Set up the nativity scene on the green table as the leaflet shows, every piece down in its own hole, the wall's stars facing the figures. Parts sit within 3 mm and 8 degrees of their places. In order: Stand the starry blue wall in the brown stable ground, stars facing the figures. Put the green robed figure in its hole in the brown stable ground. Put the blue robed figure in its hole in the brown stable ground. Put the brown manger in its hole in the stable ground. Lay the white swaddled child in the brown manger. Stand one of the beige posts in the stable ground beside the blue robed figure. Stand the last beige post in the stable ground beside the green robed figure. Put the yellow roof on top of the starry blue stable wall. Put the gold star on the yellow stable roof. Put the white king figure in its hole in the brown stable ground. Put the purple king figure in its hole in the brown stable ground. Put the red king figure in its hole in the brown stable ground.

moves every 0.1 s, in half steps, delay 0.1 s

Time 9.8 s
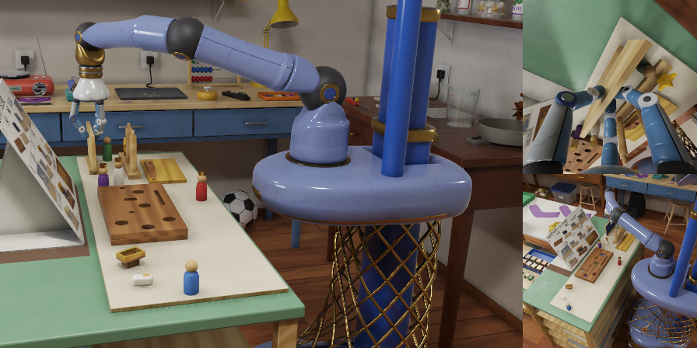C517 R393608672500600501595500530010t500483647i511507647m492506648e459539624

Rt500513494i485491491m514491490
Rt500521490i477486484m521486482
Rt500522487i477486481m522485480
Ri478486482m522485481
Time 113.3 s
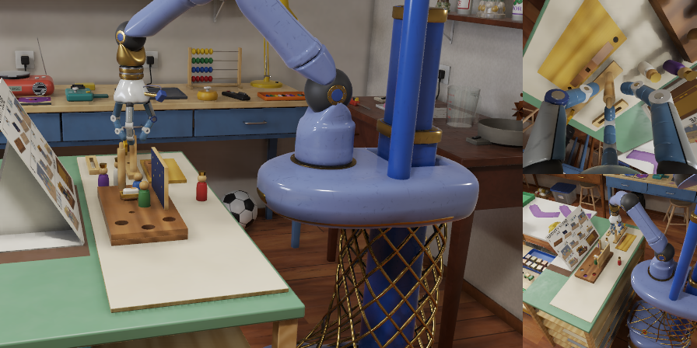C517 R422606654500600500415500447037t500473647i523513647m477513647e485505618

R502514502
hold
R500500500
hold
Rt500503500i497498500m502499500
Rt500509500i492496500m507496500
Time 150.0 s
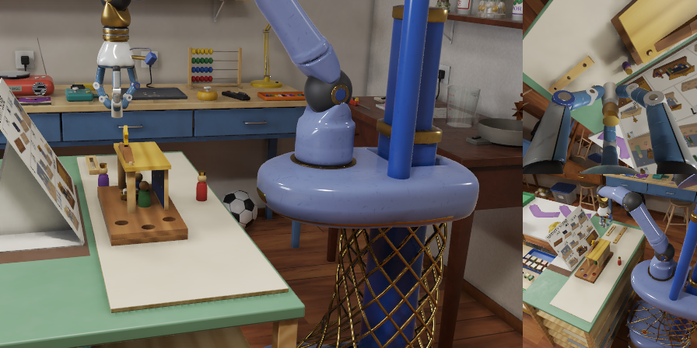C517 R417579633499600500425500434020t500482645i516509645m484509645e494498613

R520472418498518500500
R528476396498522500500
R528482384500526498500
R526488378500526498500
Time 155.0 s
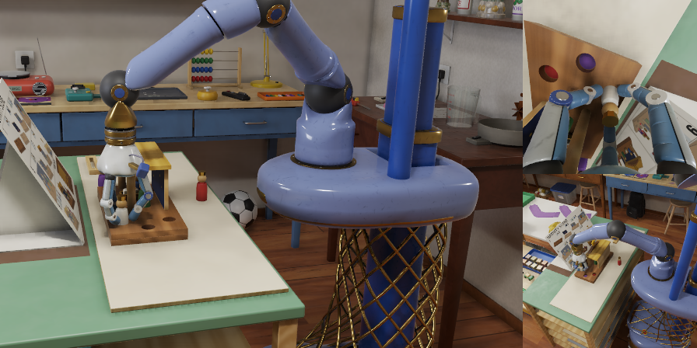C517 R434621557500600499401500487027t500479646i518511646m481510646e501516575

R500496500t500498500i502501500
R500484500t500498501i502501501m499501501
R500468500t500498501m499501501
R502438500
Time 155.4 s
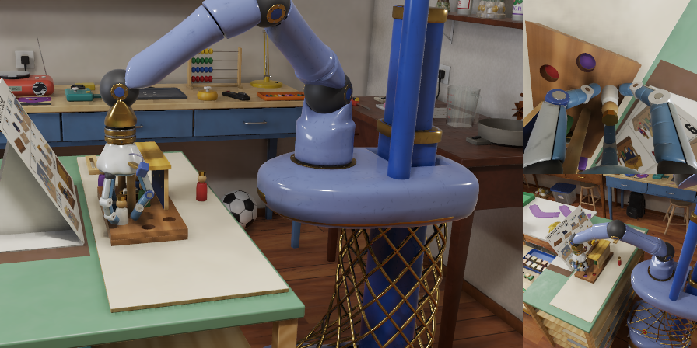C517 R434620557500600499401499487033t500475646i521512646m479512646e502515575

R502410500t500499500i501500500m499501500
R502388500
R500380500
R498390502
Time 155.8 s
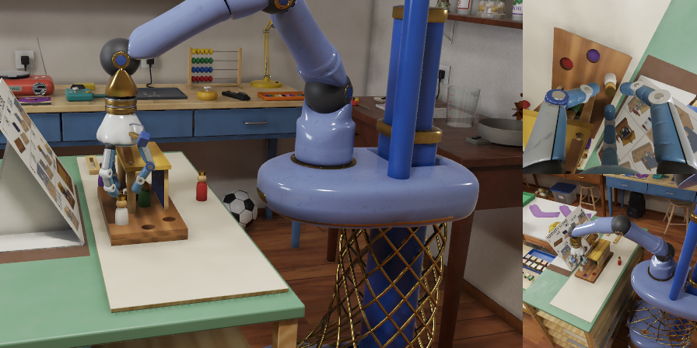C517 R434603557499600499401499487036t500474647i523513647m477513647e506508580

R497410506
R490432521500502498500e503488514
R482450540498504498500
R473468568496508496500
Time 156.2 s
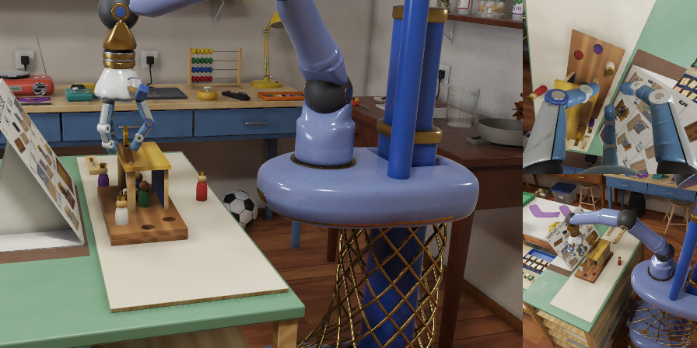C517 R434583558499600499401499487037t500474647i523513646m477513647e509503585

R467480591494512495500
R463488607493514493500
R461490613493514493500
R456490618493514493500
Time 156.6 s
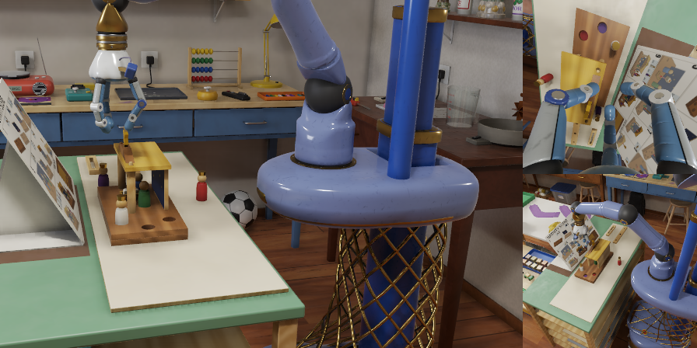C517 R427578576502600495400502495037t500474647i523513646m477513647e504500592

R454490620493514493500e450514539
R452492622493514493500
R455496614493514493500
R460506601495512493500
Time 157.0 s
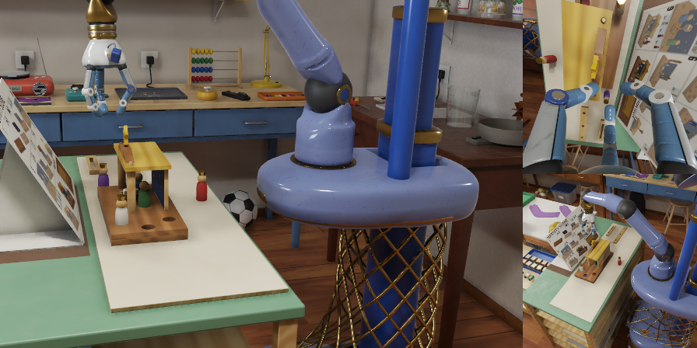C517 R418576600506599489400507505037t500474647i523513646m477513647e494502601

R468518583496510496500
R478532560496508498500
R488544543498506498500
R494564523
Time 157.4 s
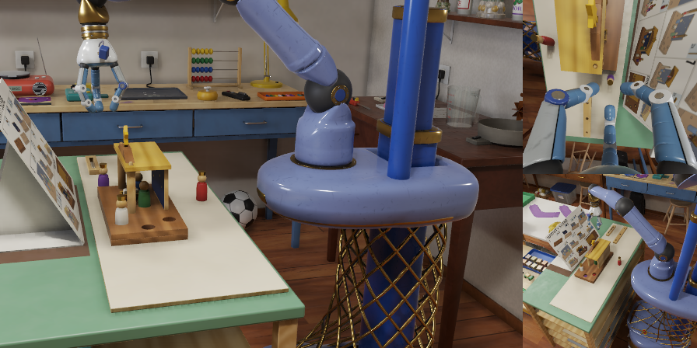C517 R412579618509598484401511512037t500474647i523513646m477513647e484508609

R497584510
R500598502e479526486
R502596500e479528484
R502572500e485522488
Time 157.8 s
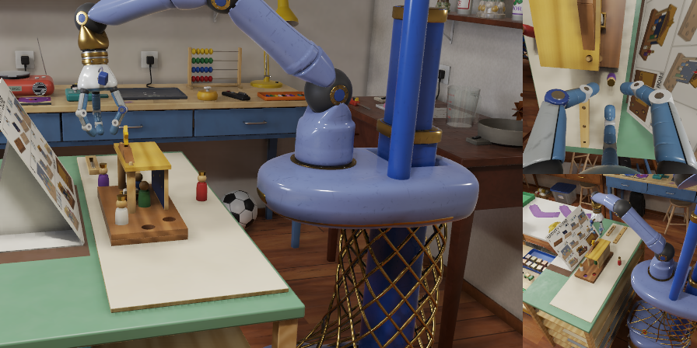C517 R411596621510598484402512513037t500474647i523513646m477513647e480513609

R500544502
R500520502
hold
hold
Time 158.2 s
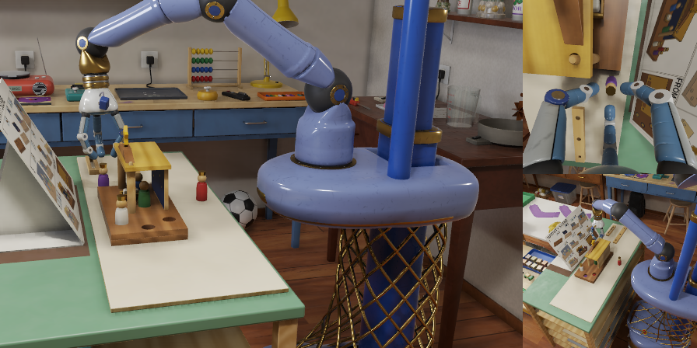C517 R411607621510598484402512513037t500474647i523513646m477513647e477516608

hold
R500508500
R500520500
R500536500
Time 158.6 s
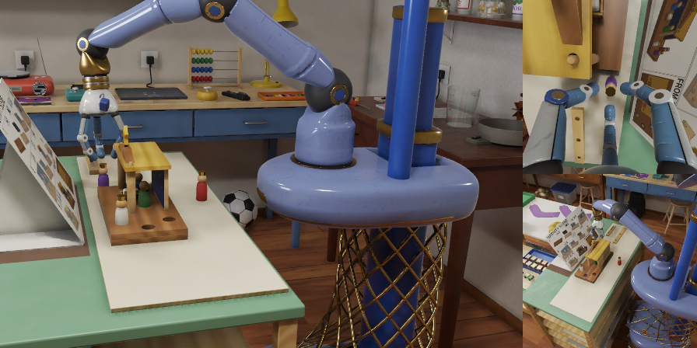C517 R411608621510598484402512513037t500474647i523513646m477513647e477516608

R500546500
R500552500
R500550500
R500540500
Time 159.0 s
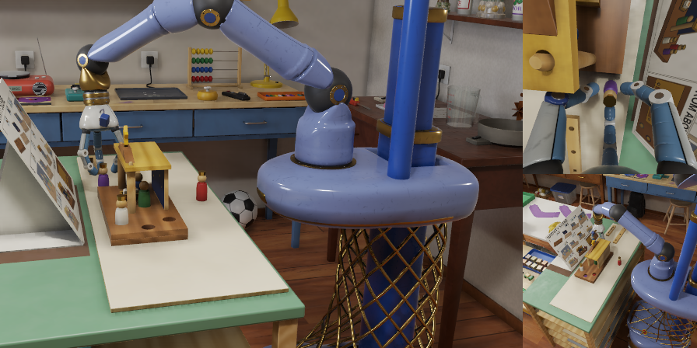C517 R411618621510598484402512513037t500474647i523513646m477513647e474520608

R500528500
R500514500
hold
hold
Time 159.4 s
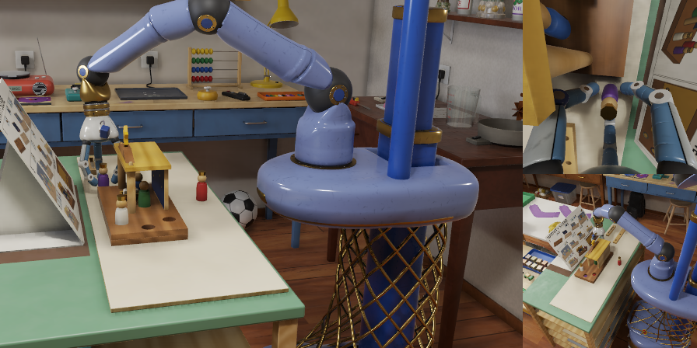C517 R411623621510598484402512513037t500474647i523513646m477513647e472523608

Rt500503500i498499500m503499500
Rt500509500i493496500m507496500
Rt500502499i498499499m502498499
Rt500507497i490495496m509494496
Rt500504500i497499500m504498500
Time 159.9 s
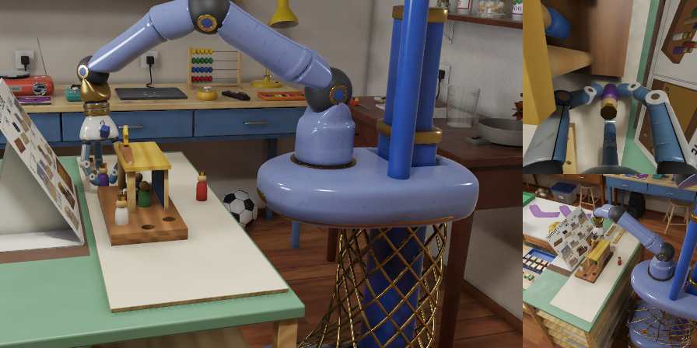C517 R411623621510598484402512513027t500479646i519510646m481511646e472523608

Rt500502501i501501501m500501501
Rt500502499i496498498m504498498
R498500500t500508495i487493493m512493493
Rt500513493i481489489m518489489
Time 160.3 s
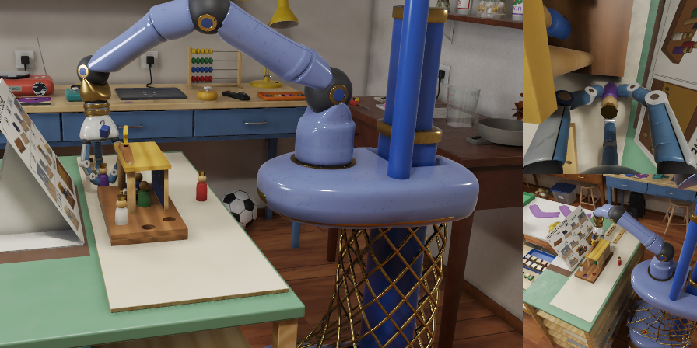C517 R411623621510598484402512513023t500481646i517510645m484510646e472523608

Ri483490490m517490490
hold
Rm517492491
hold
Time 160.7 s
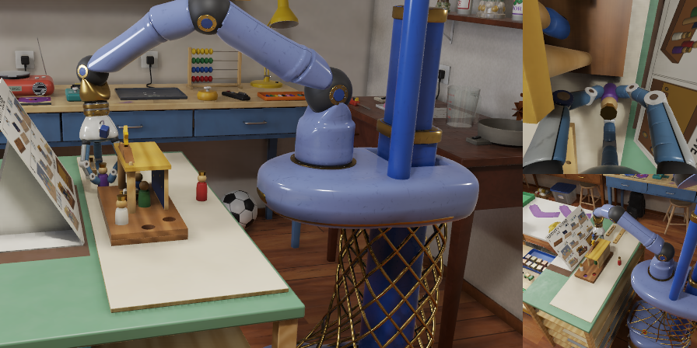C517 R411623621510598484402512513020t500482645i516509645m484508645e472523608

hold
R502486500
R502470500
R500444500
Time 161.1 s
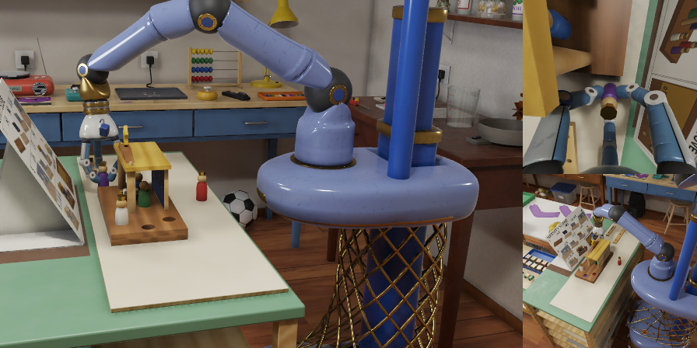C517 R411621621510598484402512513020t500482645i516509645m484508645e473522608

R498422500e520472500
R502396500e528462501
R504380496e534458503
R505372490e534458505
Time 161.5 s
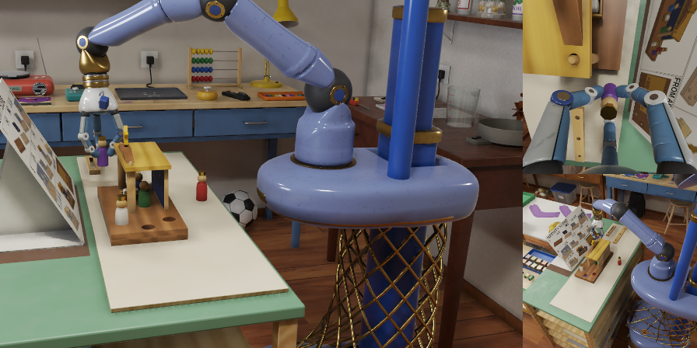C517 R411603621509598484402511513020t500482645i516509645m484508645e477516608

R506374484500502500500e532464505
R510390483500504498500e528470503
R512404481500504498500
R514428477500504498500
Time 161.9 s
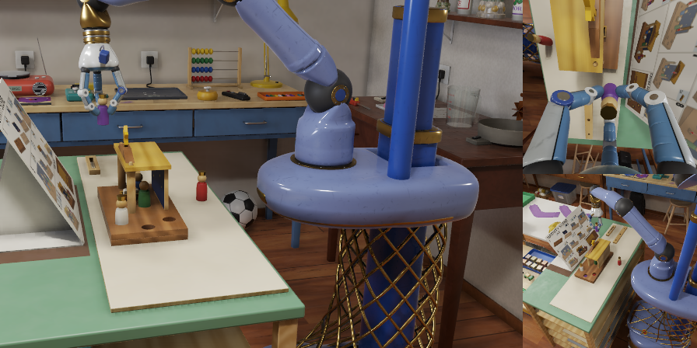C517 R413576618509598484402511515020t500482645i516509645m484508645e486506609

R517450468500504500500
R522472458502508500500
R529492449502510500500
R541504428502512498500
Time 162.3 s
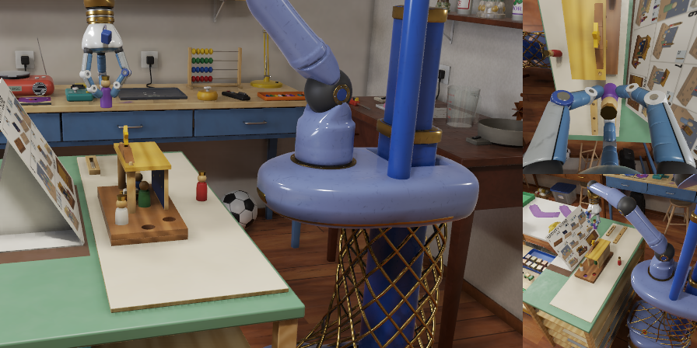C517 R416569611508599485403511520020t500482645i516509645m484508645e490503607

R553508407504516500500
R559508393504518500500
R561506389504520500500e566480462
R559508391504520500500e562486464
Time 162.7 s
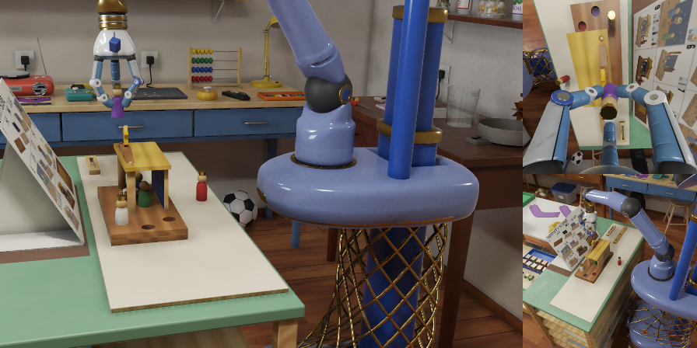C517 R427571591506599486405510531020t500482645i516509645m484508645e502497600

R561510391504518500500e557490468
R559508393504518500500e551494471
R554506399504518502500e545498472
R546506416502516502500e537500475
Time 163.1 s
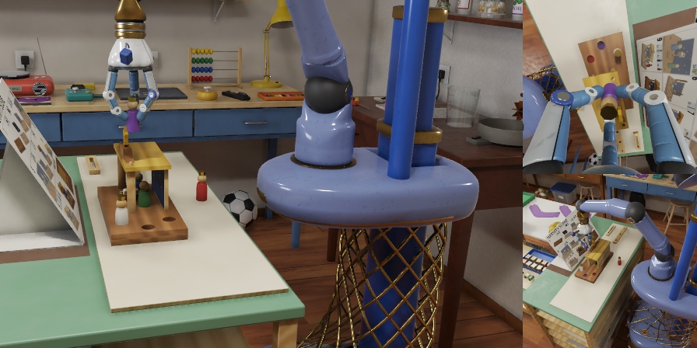C517 R439573569503599489411507544020t500482645i516509645m485508645e514495593

R539508435500512500500
R529524451500508500500
R522546462500506500500
R515570471500504500500
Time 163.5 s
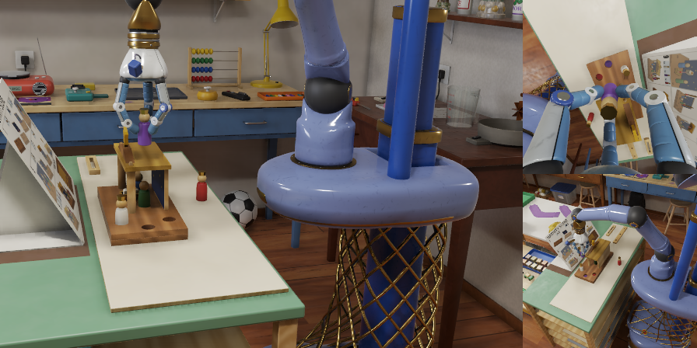C517 R447577555501600490415506552020t500482645i516509645m485508645e520496588

R510590481500502500500
R505608490
R502616498
R502608502
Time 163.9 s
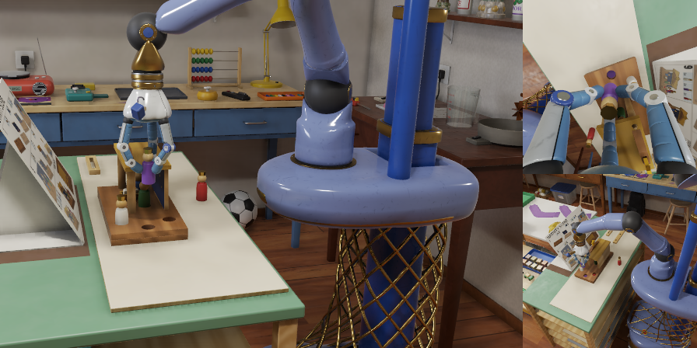C517 R448597552501600491415506553020t500482645i516509645m485508645e518500582

R502592504e481532470
R502564504
R500540502
R500518500
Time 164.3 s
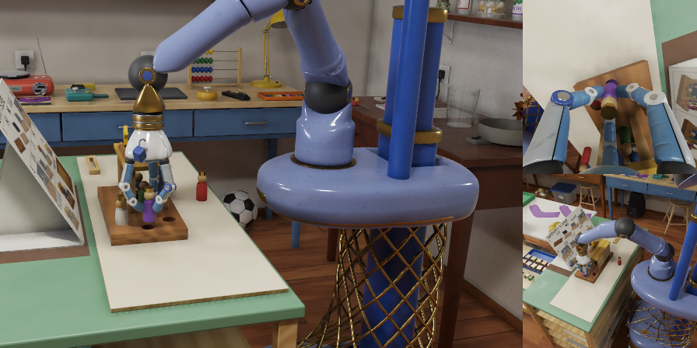C517 R449614552501600491415506553020t500482645i516509645m485508645e514507576

R500506500
hold
hold
R498500500498500500500
R498502500494502499500
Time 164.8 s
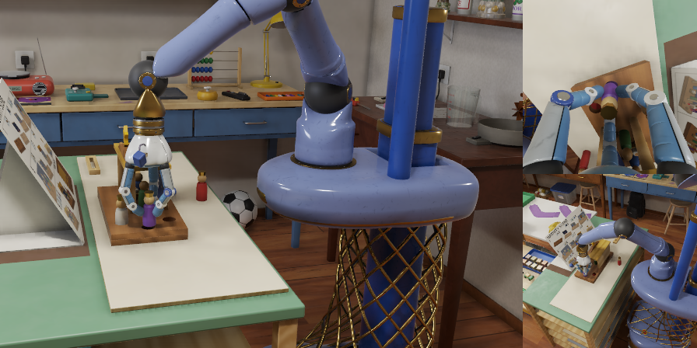C517 R449616552501600490415506553020t500482645i516509645m485508645e513508576

R496506502
R498508502496500500500
R500510500
R500510500
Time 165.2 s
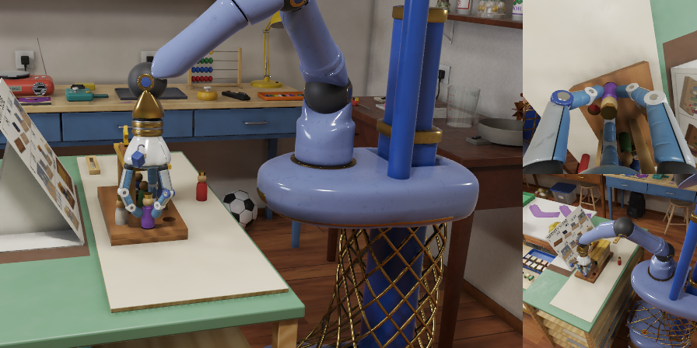C517 R448617552501599487416508553020t500482645i516509645m485508645e511508577

R498512500t500512494i485490491m517493491
R498514498
R500510500
R500510500
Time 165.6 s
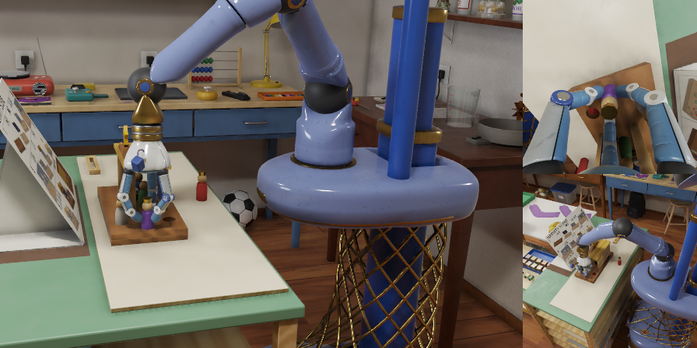C517 R448619552501599487416508553020t500482645i516509645m485508645e510509576

R500510498
hold
hold
R500504498t500506497i492495496m509496496
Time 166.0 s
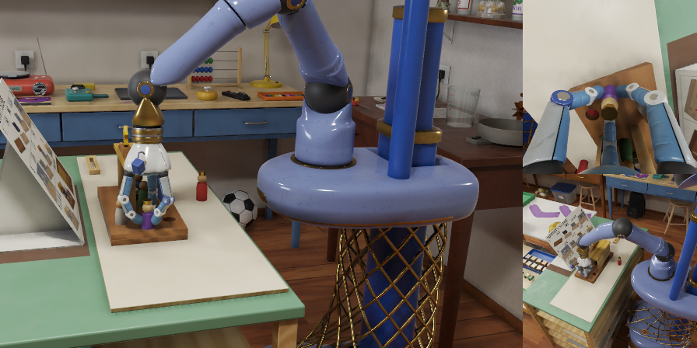C517 R448620552501599487416508553020t500482645i516509645m485509645e510509576

R500502500t500499500i499500500m501500500
Ri501500500m499500500
R500500498t500499500i501501500m499501500
Rt500498500i502501500m499501500
Rt500497500i502501500m498501500
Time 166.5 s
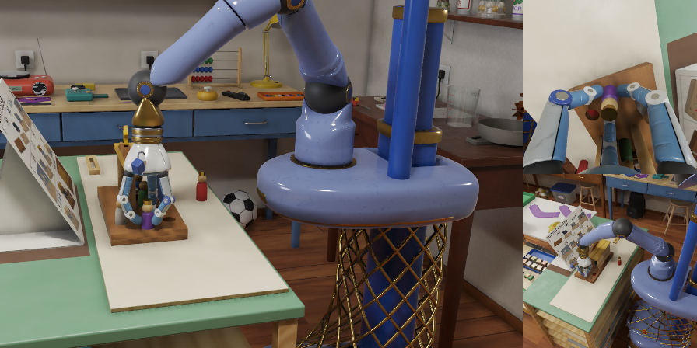C517 R448620552501599487416508553024t500480645i518510645m483510645e510509576

Rt500498500
Rm499501499
R500498500
R500486500
